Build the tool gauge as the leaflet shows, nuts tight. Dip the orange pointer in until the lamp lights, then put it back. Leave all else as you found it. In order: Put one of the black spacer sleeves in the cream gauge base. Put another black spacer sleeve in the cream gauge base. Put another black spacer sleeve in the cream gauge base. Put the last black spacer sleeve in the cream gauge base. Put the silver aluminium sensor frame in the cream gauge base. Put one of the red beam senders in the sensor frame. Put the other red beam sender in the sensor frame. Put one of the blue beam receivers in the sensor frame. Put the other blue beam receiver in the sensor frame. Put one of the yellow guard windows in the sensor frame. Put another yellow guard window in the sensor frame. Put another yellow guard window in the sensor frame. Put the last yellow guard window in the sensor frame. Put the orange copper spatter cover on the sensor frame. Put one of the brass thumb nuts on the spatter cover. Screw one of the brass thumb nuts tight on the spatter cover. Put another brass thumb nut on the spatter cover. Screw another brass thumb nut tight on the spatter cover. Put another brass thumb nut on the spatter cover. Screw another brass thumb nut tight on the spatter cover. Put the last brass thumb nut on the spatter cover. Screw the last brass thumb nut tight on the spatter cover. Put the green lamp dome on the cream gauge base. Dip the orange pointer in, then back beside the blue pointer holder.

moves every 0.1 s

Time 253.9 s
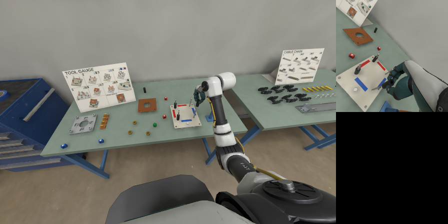C549 R546618376500600500463500593011t515532624i524559625m506558625r490543556l478542551e561616291 E488548

R496507496500499500500
R497508496
R499505498
hold
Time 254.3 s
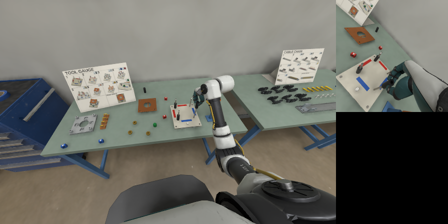C549 R545621376500600500462500593011t515532624i524559625m506558625r490543556l478542551e561617289 E488548

R499500499
hold
hold
Rt500512497i499491498
hold
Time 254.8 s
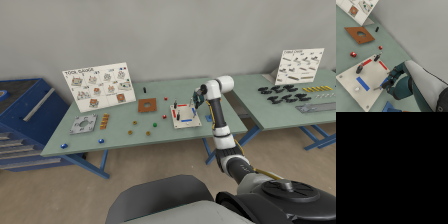C549 R545621375500600500463500593011t514532624i524559625m506558625r490543556l478542551e561618289 E488548

hold
hold
Rt501510497i498494497m500496498
Rt501509498i498495498m501497499
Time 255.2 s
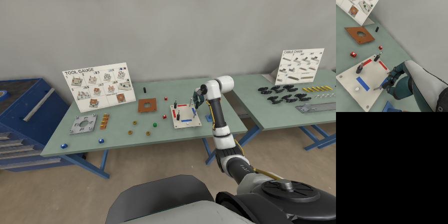C549 R545621375500600500463500593011t514532624i524558625m506558625r490543556l478542551e561618289 E488548

R500499499501500501500t501507498i498496498
R501502499501500503500t501509498i499495498
R501505498501500505500t501509498m500497499
R501508498
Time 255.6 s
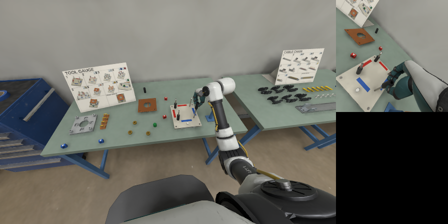C549 R546623375495600501463497593012t514531624i524558625m507558625r490543556l478542551e564618287 E488548

R500513498501500502500
R499521499
R498529499t501507498
R499535499i499495499
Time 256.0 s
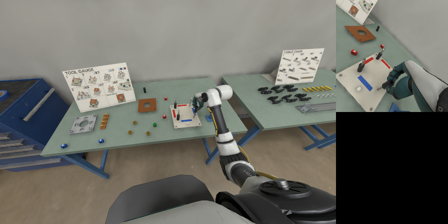C549 R546633375494600501463497593012t514531624i524558625m507558625r490543556l478542551e565620283 E488548

R499536499m500498499
R500533499
R499525499t501507498r500500501
R499517499t501506498i498496498
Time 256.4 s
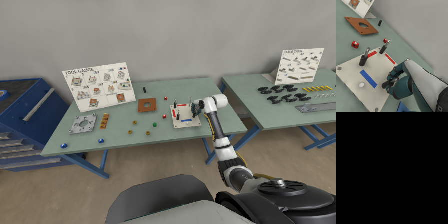C549 R546646375494600501463497593012t515531624i524558626m507559625r490543556l478542551e563623278 E488548

R499509499r500499501l501499501
R499503499t501507498i499495498
Rt501511497i499493497m500496498
Rt501513496i499492497m499495498l500500499
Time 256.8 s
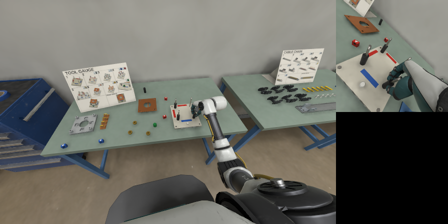C549 R546648376494600502463496593012t515531624i524558625m507558625r490542557l479541552e562624277 E488548

Rr500501499
Rt501511497i499494498m500496498
Rt500504499i499498499m501499499r499500500l500500501
R499497499t500499500i500501500m501501500r500499501
Rt500496500i500503500m500503500
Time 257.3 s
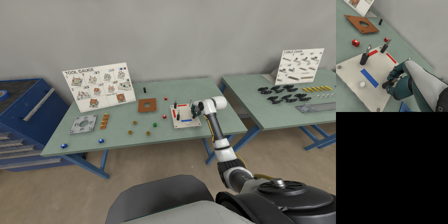C549 R546648375494600502463497593013t515531624i524559625m507559624r490542557l478541552e562624277 E488548

R500495500t500495500i500504500m500505500
R500487500t500487500i501515500m500516500r500499502l500500502
R499477499500500499500t500491500i500513500m500513500r500497503l501498505
R498466499500500498500i499509500m500508500r500499506
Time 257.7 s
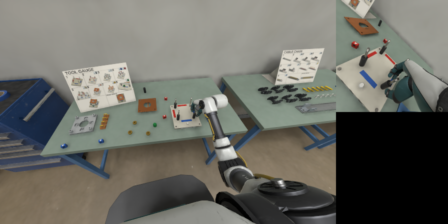C549 R546645376495600502463497593033t515522624i525569625m507570625r490541558l478541553e563623278 E488548

R498461499499500497500l500500503
R499464499499500496500m500501501r500501503l500500502
R499470499499500497500r500500502l500500502
R499479499499500498500r500500502
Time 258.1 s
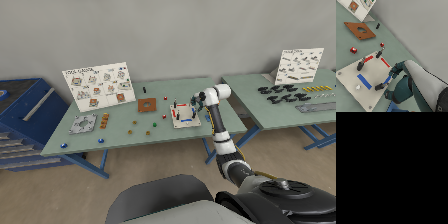C549 R546631375499600501463499593040t515519624i524574625m507575625r490541564l478540558e562620284 E488548

R499486499r500500502
hold
Rl501499501
R499498499
hold
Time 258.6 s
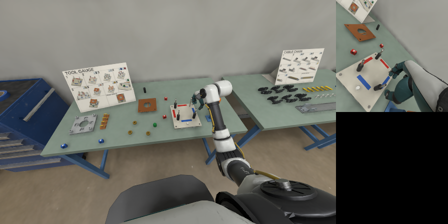C549 R546627375500600500463500593041t515519624i524574625m507575625r490540566l479539560e561619286 E488548

hold
R503490502500501500500
R508485507500503500500
R519493517501506500500
R528508526500509500500
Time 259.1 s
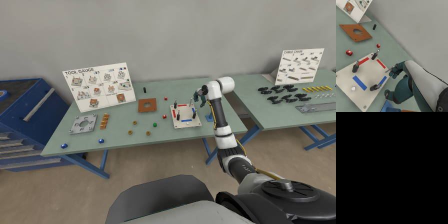C549 R548624378500600500465500594040t515519624i524574625m507575625r490540566l479539560e563617289 E488548

R535516531500511499500
R536517532500512499500
R536517532501512499500
R535516531501512500500
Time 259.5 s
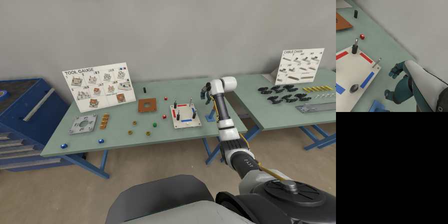C549 R564631392500600499482501598040t515519624i524574625m507575625r490540566l479539560e565611294 E488548

R534516530501512500500
R532515529501511499500
R527513524501509499500
R521509519501507499500
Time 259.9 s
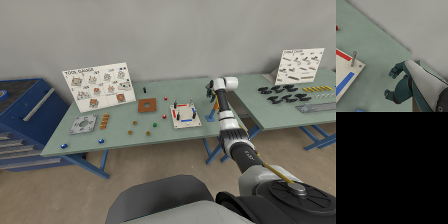C549 R577638404500600499497501600040t515519624i524574625m507575625r490540566l479539560e564604303 E488548

R513505512501505499500
R507502507
R502500502501501499500
hold
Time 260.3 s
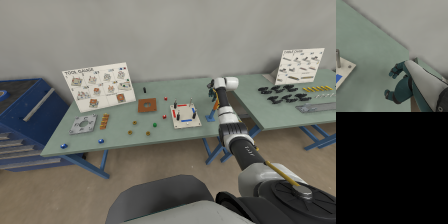C549 R582640407500600500501500600040t515519624i524574625m507575625r490540566l479539560e563600306 E488548

hold
B500500501
B504502507
B510505520
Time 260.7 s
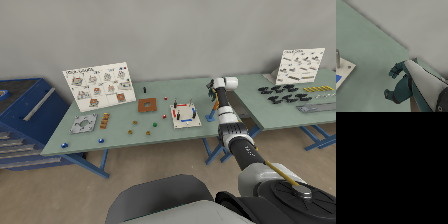C549 R581640408500600500501500600040t515519624i524574625m507575625r490540566l479539560e562600307 E488548

B517509534
B524513547
B529516558
B533518566
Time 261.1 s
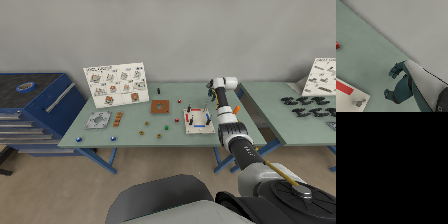C549 R581640408500600500501500600040t515519624i524574625m507575625r490540566l479539560e562600307 E488548

R499499499 B535519570
B536520573
B535520571
B533519568
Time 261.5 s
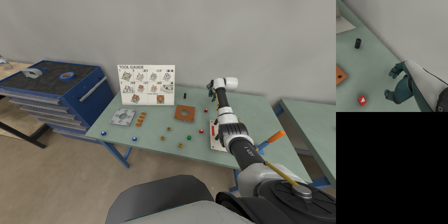C549 R581641407501600500501500600040t515519624i524574625m507575625r490540566l479539560e562600305 E488548

B529517560
B525514551
B519510538
B512506524
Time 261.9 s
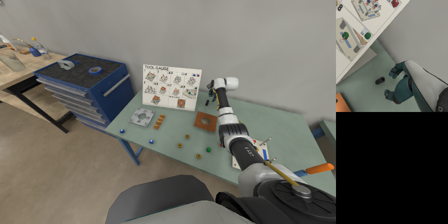C549 R582640407501600500501500600040t515519624i524574625m507575625r490540566l479539560e564600304 E488548

B505502510
R501497497
hold
hold
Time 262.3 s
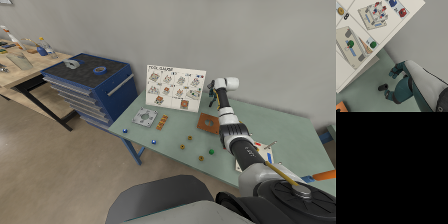C549 R582640407501600500501500600040t515519624i524574625m507575625r490540566l479539560e563600306 E488548

hold
hold
hold
hold
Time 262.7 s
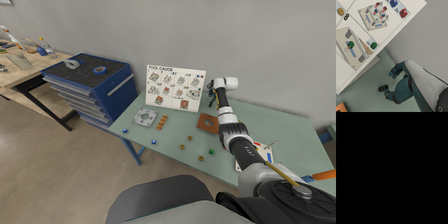C549 R582640408501600500501500600040t515519624i524574625m507575625r490540566l479539560e563600306 E488548

hold
hold
hold
hold
hold
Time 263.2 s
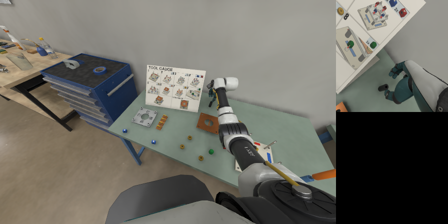C549 R582640407501600500501500600040t515519624i524574625m507575625r490540566l479539560e563600306 E488548

hold
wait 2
R503506497t500504501i500496501m500495500
R506515496500501501500
R505521497t500504500i500496500m500496500
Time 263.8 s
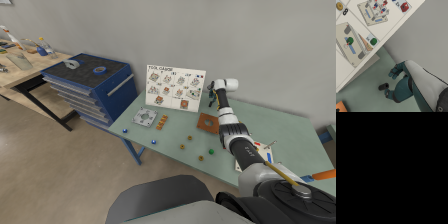C549 R583644407500600500502500600035t515522625i524572626m507571625r490540566l479539560e564600306 E488548

R501519498t500505499i500497499m500497499l500500499
R499514499t500501500i500499500m500499500l500501500
R499509498
R499503499t500499500
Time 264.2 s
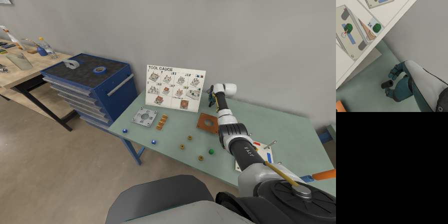C549 R584650407500600500502500600030t515525624i524569625m507569625r490540566l479539560e563600306 E488548

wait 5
R499497498
hold
R499497498
hold
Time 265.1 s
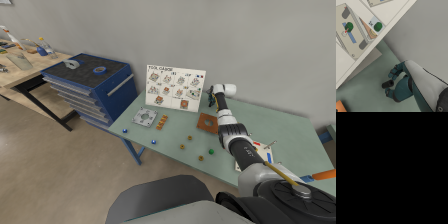C549 R583651407500600500502500600030t515524624i524570626m507569625r490540566l479540560e563601306 E488548

hold
hold
Rt500510500i500493500m500495500
hold
Rt500504500i500493499m500495500
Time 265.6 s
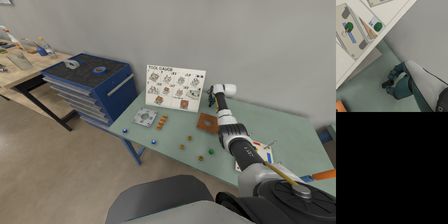C549 R584651407500600500502500600017t515532624i524563626m507565625r490540566l479540560e563601305 E488548

Rt500503500i500495500m500495500
Rt500501499i500498499m500499499
Rt501507498i499496499m499497499r500500498l500500498
Rt501512496i499494498m499495498r500500497
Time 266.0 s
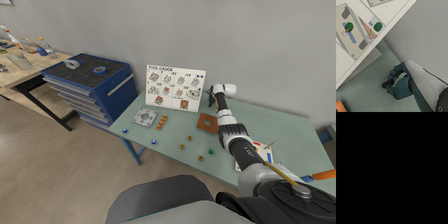C549 R583651407500600500502500600013t515533624i524561625m506562625r490541565l479540559e563601305 E488548

Rt501513496m500494498r500500497l501500497
R499490498i499493498r500500497
R499478498r500500497l501500498
R500463498r500500497l500500498
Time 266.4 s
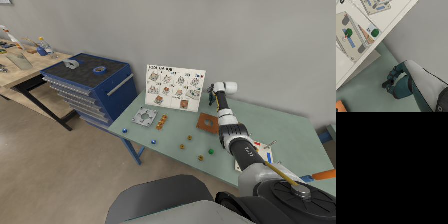C549 R583646407500600500502500600011t515534623i524560625m507561625r490540561l479540556e563601305 E488548

R499453499r500500497l500500498
R499450499l500500498
R499456499r500501497l500501498
R499468498
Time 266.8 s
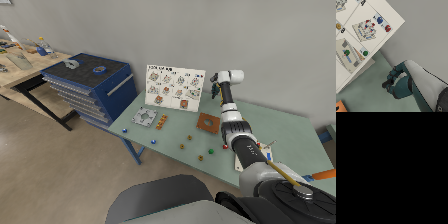C549 R584628407500600500502500600011t515534623i524560625m507561625r491541558l479540553e566598307 E488548

R499480498
R499487499r499501499l500501498
hold
hold
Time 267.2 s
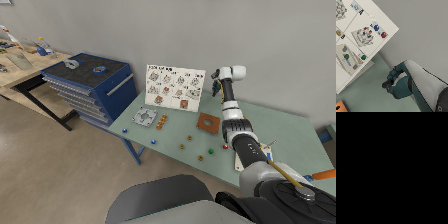C549 R583624407500600500502500600011t515534623i524560625m507561625r490542557l478542551e566596308 E488548

Rr500501499
R499498498
B500500499
B496502492
B490504478
B484507462
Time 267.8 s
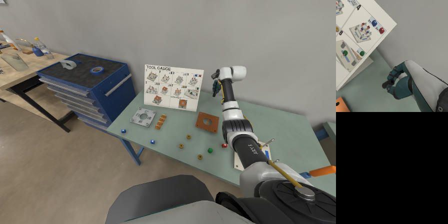C549 R583625406500600499502501600011t515534623i524560625m507561625r490543556l478542551e566596306 E488548

B478510449
B473513440
B470515432
B470515429
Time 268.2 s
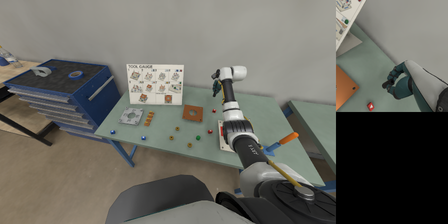C549 R583624406500600500502500600011t515534623i524560625m507561625r490543556l478542551e566597307 E488548

B471514431
B473513437
B476511446
B482508459
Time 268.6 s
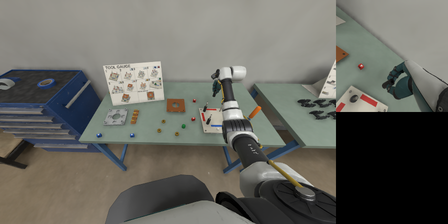C549 R583624407500600500502500600011t515534623i524560625m507561625r490543556l478542551e566596309 E488548

B489505474
B495502489
hold
hold
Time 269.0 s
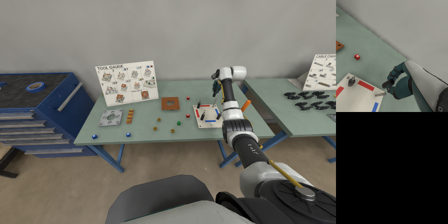C549 R584624407500600500502500600011t515534623i524560625m507561625r490543556l478542551e566596308 E488548

hold
hold
hold
hold
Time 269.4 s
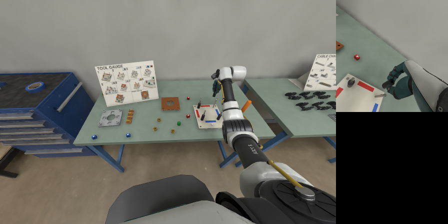C549 R583624407500600500502500600011t515534623i524560625m507561625r490543556l478542551e566596307 E488548

hold
hold
R505494491500498500500
R510490484500496500500
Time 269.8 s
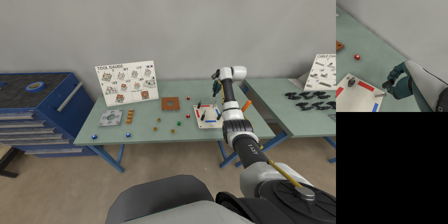C549 R584624406500600500501500600011t515534623i524560625m507561625r490543556l478542551e567597307 E488548

R511490483500496499500
R507493487500497500500
R502496493
hold
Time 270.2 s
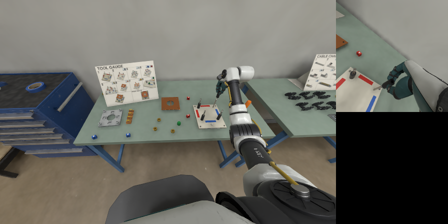C549 R587622401500600500497500600011t515534623i524560625m507561625r490543556l478542551e573598303 E488548

hold
hold
hold
hold
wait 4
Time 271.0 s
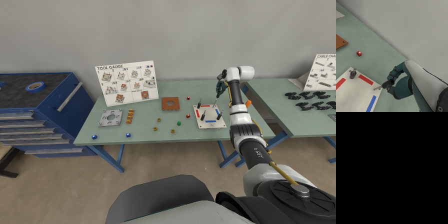C549 R587622401500600500497500600011t515534623i524560625m507561625r490543556l478542551e573598303 E488548

R499499497504500500500
R499501495506500501500
R500505494506500501500
R500508496504500501500
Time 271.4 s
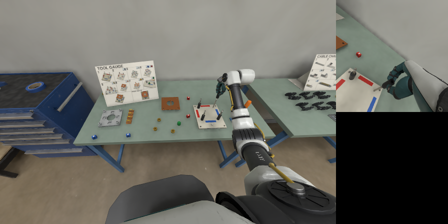C549 R587622400499600505497495600011t515534623i524560625m507561625r490543556l478542551e576601299 E488548

R499516497
R498523499
R499532499
R500537499
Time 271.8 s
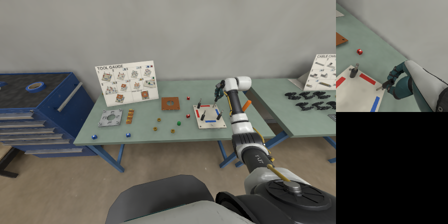C549 R587633400498600507497493600011t515534623i524560625m507561625r490543556l478542551e575605296 E488548

R500536498
R499531498
R499521499
R499513499
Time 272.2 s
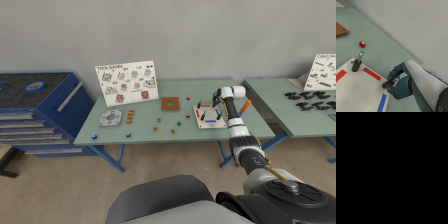C549 R587646400498600507497493600011t515534623i524560625m507561625r490543556l478542551e573607295 E488548

R499505499
R499501498
Rt501511497i499493497
hold
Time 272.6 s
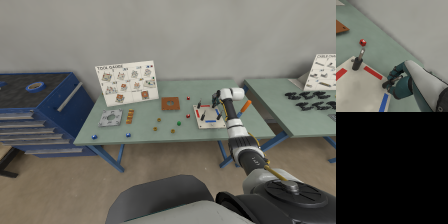C549 R587648400498600507497493600011t515534623i524560625m507561625r490543556l478542551e572608295 E488548

hold
R499498499
Rt501508498i499495499m500496499
Rt500503499i499498499m500499499
R499497499t500499500i500501500m500501500
R499496499t500497500i500503500m500503500
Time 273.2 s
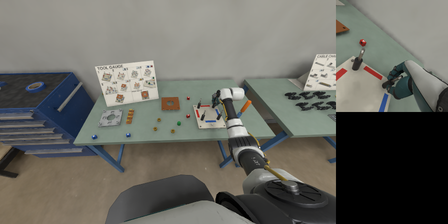C549 R587648400498600507497493600013t514533624i524560625m507562625r490543556l478542551e572608295 E488548

R499494499t500495500i500505500m500505500
R499485499t500487500i500514500m500513500r500500503l500500503
R499475499499500499500i500511500m500510500r500499504l500499503
R499465499498500499500t501492500r500498507l501498506
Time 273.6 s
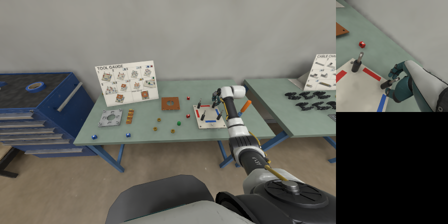C549 R587643400499600507497493600036t514522624i524572625m507574625r490542559l478541553e573607295 E488548

R499461499496500499500r500499504l500499503
R500463499496500499500r500500503l500500503
R499470499496500499500r500500502l500500502
R499480499r500500502
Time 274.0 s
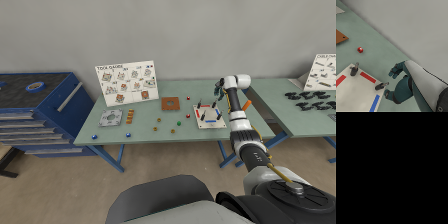C549 R588630400500600502497498600040t515519624i524574625m507575625r490541564l478540557e573602299 E488548

R499487499498500500500r500500502
R499493499l500500501
Rr500499501
hold
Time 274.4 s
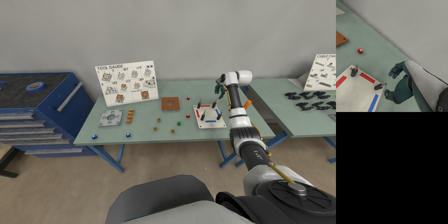C549 R587627400500600500497500600040t515519624i524574625m507575625r490540566l479539560e573601301 E488548

Rl501499501
hold
Rt500499501i499502501m500499500
Rt500493502i498510502m499491496
Rt500482502i496521502m498476479
Rt500474499i495525499m499471460
Rt500477497i494519496m501481461
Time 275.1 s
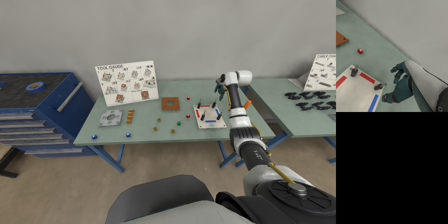C549 R587627400500600500497500600056t515501626i520596627m505549602r490540566l479539560e573601301 E488548

Ri495510497m501494477
Rm501498491
Rm500500495
Rm500500496
